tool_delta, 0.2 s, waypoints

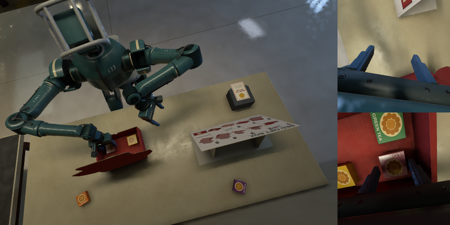R -434 916 161, 5 98 -17, -95 0 -31, 63. L -120 756 285, 40 91 -9, -21 0 -98, 82. Base. Camera 962, -9 93 37, 100 10 0

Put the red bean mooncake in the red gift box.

R505503449500500501500 L500500500 B500500500
